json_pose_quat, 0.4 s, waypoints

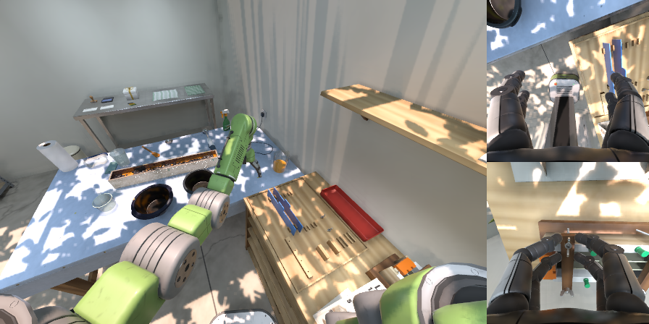R 10 -668 157, 0 1 -100, 92 39 0, 18, tips 19 -16 147, 18 19 147, -18 17 147, -18 -19 147. L 635 -38 291, 0 0 -100, 0 -100 0, 126, tips 18 74 147, 18 -74 147, -18 -74 147, -18 74 147. Base. Camera 116 -8 850, 73 -4 -68, -6 -100 0
{"right": {"position": [0.010, -0.668, 0.157], "rotation": [0.003, -0.550, -0.835, -0.002], "gripper": 0.018, "thumb": [0.019, -0.016, 0.147], "index": [0.018, 0.019, 0.147], "middle": [-0.018, 0.017, 0.147], "ring": [-0.018, -0.019, 0.147]}, "left": {"position": [0.635, -0.038, 0.291], "rotation": [0.001, -1.000, 0.000, 0.001], "gripper": 0.126, "thumb": [0.018, 0.074, 0.147], "index": [0.018, -0.074, 0.147], "middle": [-0.018, -0.074, 0.147], "ring": [-0.018, 0.074, 0.147]}, "base": [0.000, 0.000, 0.000]}

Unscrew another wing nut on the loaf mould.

{"right": {"rotation": [0.003, -0.536, -0.844, -0.002], "gripper": 0.000, "thumb": [0.019, -0.006, 0.145], "index": [0.018, 0.006, 0.144], "middle": [-0.018, 0.004, 0.144], "ring": [-0.018, -0.005, 0.144]}, "left": {"rotation": [0.000, -1.000, 0.000, 0.000]}}
